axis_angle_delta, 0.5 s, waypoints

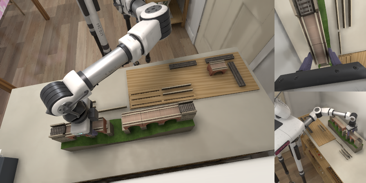R 681 -407 143, 1 0 -100, -91 41 0, 50. Base. Camera 932 -302 670, -46 16 -87, 52 85 -12

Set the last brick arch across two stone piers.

position: 0.0 0.0 1.3; rotation: -0.83 0.07 0.55 0.9; gripper: 6.0
base: 0.0 0.0 0.0
